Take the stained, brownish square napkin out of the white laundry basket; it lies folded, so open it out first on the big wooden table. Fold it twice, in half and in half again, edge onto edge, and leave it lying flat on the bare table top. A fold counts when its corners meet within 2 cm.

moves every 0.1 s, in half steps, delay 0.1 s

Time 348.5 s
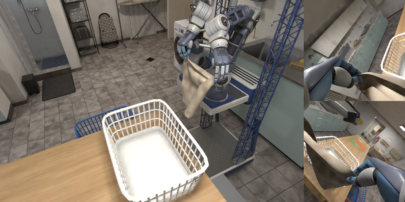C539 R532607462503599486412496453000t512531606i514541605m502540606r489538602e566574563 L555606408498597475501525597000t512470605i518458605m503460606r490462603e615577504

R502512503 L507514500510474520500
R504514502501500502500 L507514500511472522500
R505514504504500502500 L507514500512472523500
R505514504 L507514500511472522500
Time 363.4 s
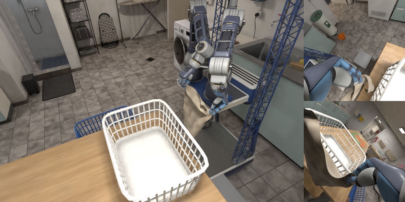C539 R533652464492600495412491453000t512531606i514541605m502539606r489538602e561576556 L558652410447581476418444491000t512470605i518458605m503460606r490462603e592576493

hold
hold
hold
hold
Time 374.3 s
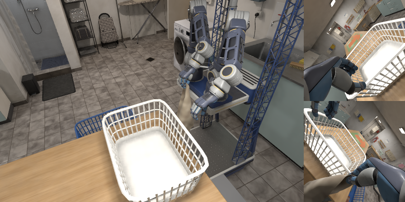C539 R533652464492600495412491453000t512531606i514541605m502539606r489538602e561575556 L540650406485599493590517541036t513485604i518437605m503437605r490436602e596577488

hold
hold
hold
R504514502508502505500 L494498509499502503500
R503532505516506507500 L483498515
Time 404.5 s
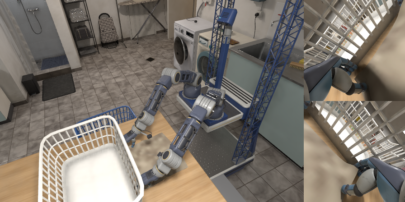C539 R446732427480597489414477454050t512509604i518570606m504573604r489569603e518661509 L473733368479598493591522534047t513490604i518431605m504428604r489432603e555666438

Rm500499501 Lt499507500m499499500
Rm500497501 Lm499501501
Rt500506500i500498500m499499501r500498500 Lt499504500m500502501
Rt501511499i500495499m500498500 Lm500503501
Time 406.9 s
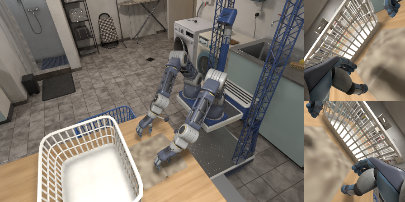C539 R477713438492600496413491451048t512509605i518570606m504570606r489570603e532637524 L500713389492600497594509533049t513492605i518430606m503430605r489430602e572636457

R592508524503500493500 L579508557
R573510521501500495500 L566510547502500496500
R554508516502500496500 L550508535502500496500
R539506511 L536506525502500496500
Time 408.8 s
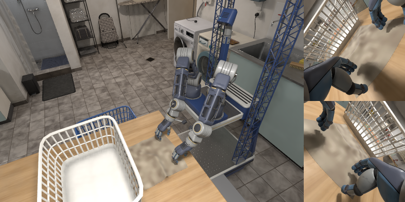C539 R502729443499600499415499448048t512509605i518570606m504570606r489570603e541634523 L522729405499600499594502533049t513492605i518430606m503430605r489430602e584630462

R502518503 L501516502
R501512502 L501510502
R501506502 L501506502
L501502502
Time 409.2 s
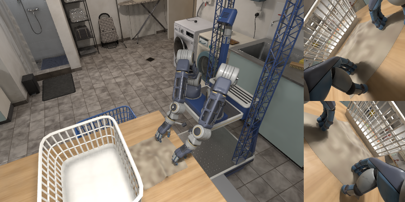C539 R502734443499600499415499448048t512509605i518570606m504570606r489570603e541636520 L522734405499600499594502533049t513492605i518430606m503430605r489430602e585633458

Lt500499500
hold
hold
Rt500506500i500496500m500495500r500495500 Lt500495500i500505500m500505500r500505500
hold
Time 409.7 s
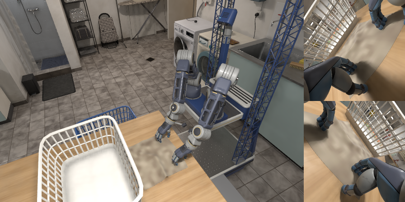C539 R502734443499600499415499447048t512509605i518570606m504570606r489570603e541636520 L522734405499600499594501533049t513492605i518430606m503430605r489430602e585633458

Rt500506500i500496500m500495500r500495500 Li500505500m500505500r500505500
R501500502t500505500i500495500m500494500r500494500 Li500505500m500505500r500505500
R501502502i500494500m500494500r500494500 Li500506500m500505500r500505500
R501504502t500505500i500494500m500494500r500494499 Lt500501500i500506500m500505500r500505500
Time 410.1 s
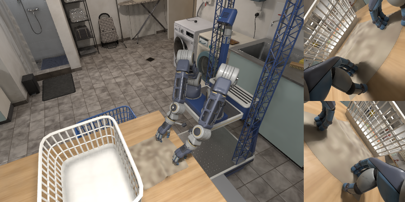C539 R502734443499600499415499447038t512514605i518565606m504564606r489564603e541636520 L522734405499600499594501533042t513491605i518436606m503436605r489436602e585633458

R501506502i500493500m500494500r500494499 Lt500501500i500506500m500505500r500506500
Ri500493500m500494500r500494500 L501502502i500506500m500505500r500506500
Rt501506500i500493500m500494500 Li500506500m500505500r500506500
R501506502t501507499i500493499m500494499r500495500 L504504502i500507500m500505500r500506500
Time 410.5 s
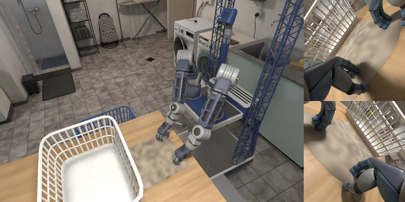C539 R502734443499600499415499447029t512515605i518557606m504556606r489555602e541636520 L522734405498600499594502533036t512491605i518442606m503443605r489444602e585633458

Rt500507499i500492499m500494499r500494500 Li500507500m500505500r500506500
Rt500508500i500493500m500495500 Li500508499m500505500r500506500
Rt501507500i500495500m500496500r500495500 Li500508499m500505500r500506500
Rt501508500i500494500m500495500r500494500 Li500508499m500505500r500506500
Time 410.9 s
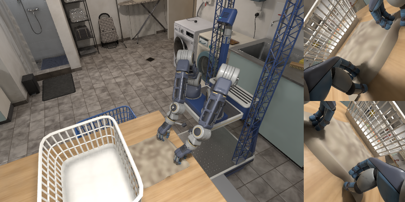C539 R502734443499600499415499447019t512518605i518549606m504550605r489549602e541636520 L522734405498600499594502533029t512491605i518449606m503449605r489451603e586633458

Rt501509499i500493499m500495500r500494500 Li500506500m500505500r500506500
Rt501510499i500494499m500495500r500494500 Li500506500m500505500r500506500
Rt501510499i500494499m500495500r500494500 Li500506499m500505500r500506499
R501504502t500508499m500495500r500495500 Li500507498m500505500
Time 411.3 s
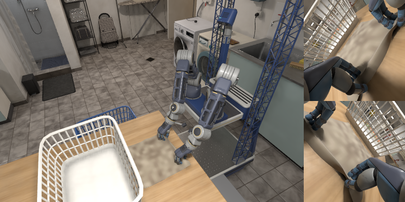C539 R502734443499600499415499447008t512523605i518542605m504545605r489543602e541636520 L522734405498600499594502533024t513491605i518455606m503455605r489458603e585633458

Rt500509499i500497499m500495500 Lm500505500
R501506502t500508499m500496500 L501504502t500492500i499501500m500500499
Rt500505499i499500500m500500499 Lt500486499i499502499m500500499
Rt501510498i499497499m500499499 Lt501481498i499505498m500502499
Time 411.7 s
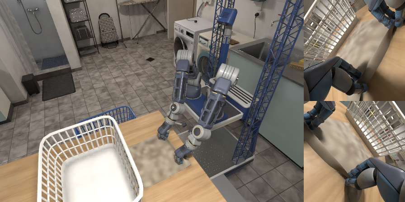C539 R502734443499600499415499447001t512527605i518540605m504540606r489539603e541636520 L522734405499600499594501533017t513490605i518460605m503460604r489462602e585633458

Rt501514496i499494498m500497498 Lt501481498i499505498
Lt501484497i500504498m500504499
R501508502 L501502502m500504500
hold
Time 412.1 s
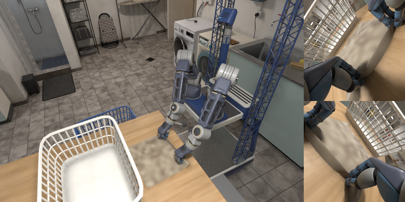C539 R502734443499600499415499448000t512528605i518540605m503541605r489539603e541636520 L522734405499600499594501533001t513477604i517465603m503463604r489462602e585633458

Rt501514496 Lt501491498
R501506502 Lt501490498i499503499
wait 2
L501504502
R502508503
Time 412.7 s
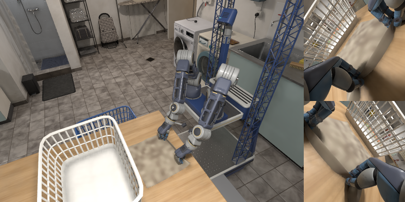C539 R502734443499600499415499448000t512528605i518540605m503541605r489539603e541636520 L522734405499600499594502533000t513477604i518464603m503464604r489462602e585633458

L501502502t501489498
Ri499493497m500496498
hold
hold
Lm501501499
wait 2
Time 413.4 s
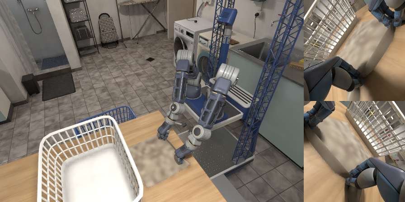C539 R502734443499600499415499447000t512528605i518540605m503540605r489539603e541636520 L522734405499600499594501533000t513477604i518464603m503464605r489462602e585633458

Ri499493497
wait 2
R504494502 L501490502
R504478502501502502500 L499474503
R504454502499504503500 L501450502500498500500
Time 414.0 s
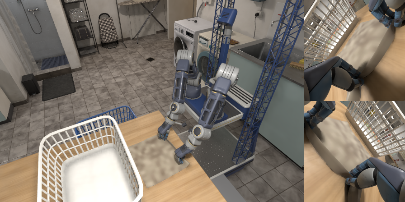C539 R502733443499600499415499448000t513528605i518541605m503541605r489539603e541636520 L522733405499600499594501533000t513477604i518464603m504463605r489462602e585632459

R505434504499504503500 L502434503500496500500
R505420511500504500500 L502420511
R504410519500506500500 L501410518501498502500
R504406526 L498406524500498500500
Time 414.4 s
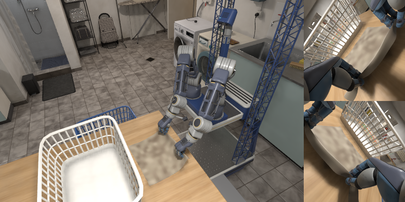C539 R503719445498600499413498451000t513528605i518541605m503541605r489539603e543632526 L522719407499600499594502535000t513476605i518464603m504463605r489462602e584627468

R505408532500504500500 L497408530500496500500
R502412538500504500500 L498410536
R502412541500504500500 L499412538500498500500
R499414545500506500500 L496414544500498500500
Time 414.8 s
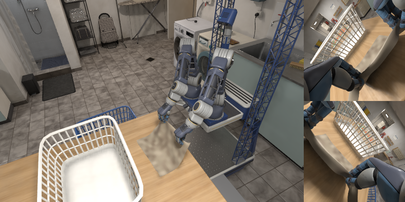C539 R503700452498600499412498453000t513528605i518541605m503541605r489538603e547625538 L522699413498600499593502537000t513476605i518464603m504463605r489462602e585621483

R498418550501506502500 L495418550498496501500
R496422556 L494422555
R496424559499502503500 L493426558501498502500
R495434554 L491434555
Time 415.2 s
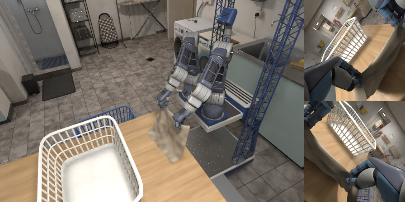C539 R502682462497600499410497456000t513528605i518541605m503541605r489538603e554620550 L520682424498600499592503539000t513476605i518464603m504463605r489462602e588618497

R497446549498502501500 L493446546499500503500
R499460540 L495460538
R499470533499500503500 L498470532499500503500
R500478523 L498478524
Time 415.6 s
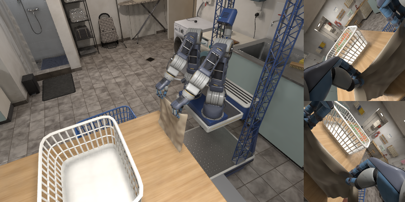C539 R501673471496600498410496457000t513528605i518541605m503541605r489538603e560618559 L519672432497600499592504539000t513476605i518464603m504463605r489462602e591617506

R500484516 L499484517
R501492509 L501490509
hold
hold
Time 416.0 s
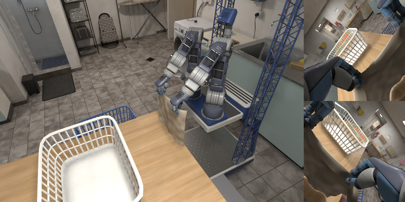C539 R501670475495600498410495457000t513528605i518541605m503541605r489538603e562617562 L518669436496600498592505539000t513476605i518464603m504463605r489462602e592617509

hold
hold
hold
hold
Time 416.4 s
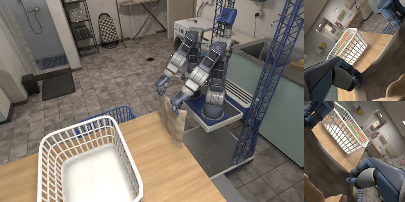C539 R501670475495600498410495457000t513528605i518541605m503541605r489538603e562617562 L518669436496600498592505539000t513476605i518464603m504463605r489462602e592617509

L503498501498500501500
hold
hold
hold
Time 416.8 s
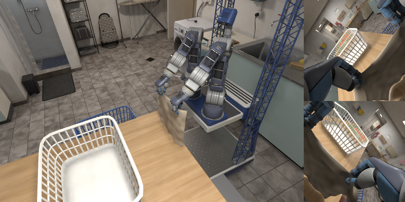C539 R501670475495600498410495457000t513528605i518541605m503541605r489538603e562617562 L518669435495600498592505539000t513476605i518464603m504463605r489462602e592617510

hold
hold
hold
hold
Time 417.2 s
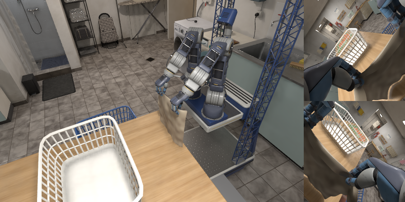C539 R501670475495600498410495457000t513528605i518541605m503541605r489538603e562617562 L518669435495600498592505539000t513476605i518464603m504463605r489462602e592617510

hold
R485500495 L488502496
R467504487498502501500 L468508486
R445514479 L449518477
R434524472 L436526471499500503500
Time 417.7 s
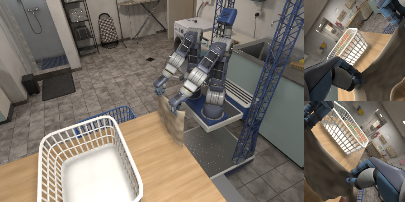C539 R499670474495600498410495457000t513528605i518541605m503541605r489538603e560618560 L516670435495600498592505539000t513476605i518464603m504463605r489462602e591617507

R430534470 L430534470
R433542470 L433542470
R434548472 L436548471
R438552475 L438550472
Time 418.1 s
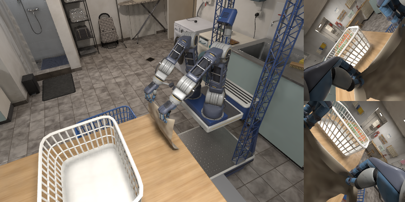C539 R483677467495600498410494458000t513528605i518541605m503541605r489538603e549621550 L500678427495600498592506539000t513476605i518464603m504463605r489462602e584619493

R442554474 L441554475
R444556473 L443556476
R443560476 L443558476
R447558478 L446558477
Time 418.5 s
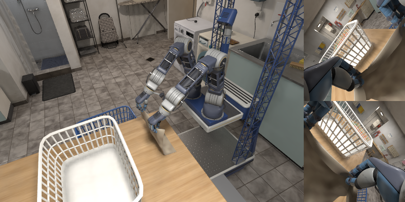C539 R469690461495600498410494458000t513528605i518541605m503541605r489538603e539626541 L487689421495600498592506539000t513476605i518464603m504463605r489462602e574623481

R455550480 L455550480
R466540486 L467540485
R475528489 L475528489
R482520494 L484520493
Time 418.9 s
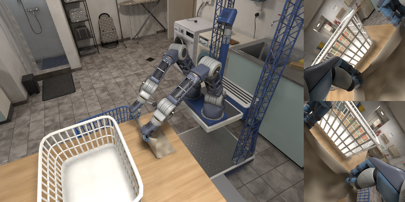C539 R459701456495600498410494458000t513528605i518541605m503541605r489538603e530633534 L477701417495600498592506539000t513476605i518464603m504463605r489462602e565629473

R492510498 L492510498
hold
hold
hold
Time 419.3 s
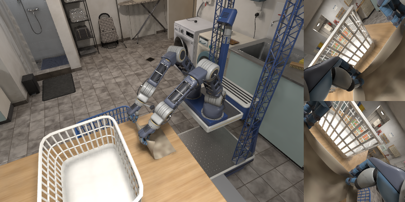C539 R457704455495600497410494458000t513528605i518541605m503541605r489538603e528635532 L474704416494600498592506539000t513476605i518464603m504463605r489462602e563631471

hold
hold
R503496501
hold
hold
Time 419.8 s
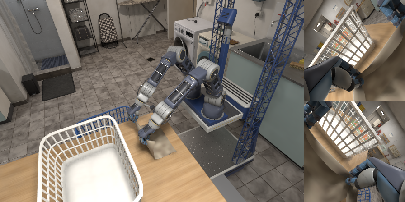C539 R457704455495600498410494458000t513528605i518541605m503541605r489538603e528635532 L474704416494600498592506539000t513476605i518464603m504463605r489462602e563631471

R503498501
hold
R504500502 L504500502
R511508507 L513506506499500498500
R524516513 L526514512
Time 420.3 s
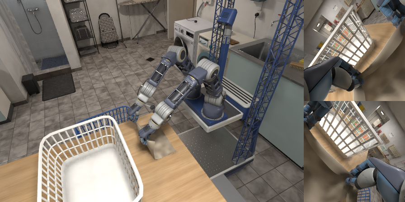C539 R457704455495600497410494458000t513528605i518541605m503541605r489538603e529634532 L475704416494600498592506539000t513476605i518464603m504463605r489462602e563631471

R546516521 L544516522499500503500
R561514531498500504500 L561516531499500505500
R567518534496500509500 L569518533497500507500
R566526532495500510500e556474511 L566526532496500509500
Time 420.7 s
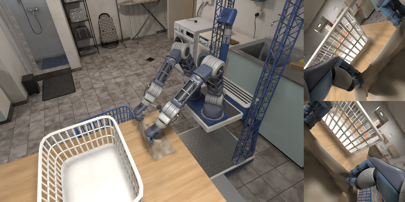C539 R467708460493600496410492458000t513528605i518541605m503541605r489538603e535630535 L485708421492600496592508539000t513476605i518464603m504463605r489462602e570628473

R562536528495500510500 L562536528496500512500
R556544527496500512500 L558546526496500512500
R552550524496500512500 L552552524495500510500
R547552523496500509500 L546552521495500510500
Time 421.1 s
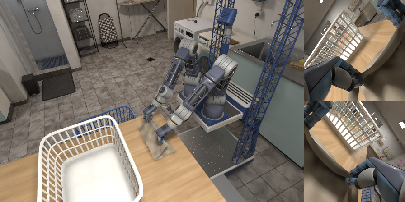C539 R478715465485599493411484458000t513528605i518541605m503541605r489538603e548626535 L496715426485599493591516539000t513476604i518464603m504463605r489462602e585626469

R536550518495500508500 L536546518496500509500
R526542512495500508500 L527538514498500508500
R520532509 L519532512499502505500e525528464
R514524508498500504500 L514526508500502504500
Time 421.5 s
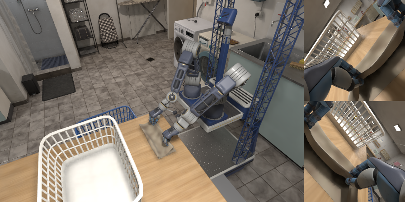C539 R486727469478597490412476458000t512528605i518541605m503541605r489538603e551627531 L504727430478597490589524538000t513476604i518464603m504463605r489462602e597633456

R509516506 L510518505499500503500
R508510505 L508510505
R504504502 L505504504
R503500501
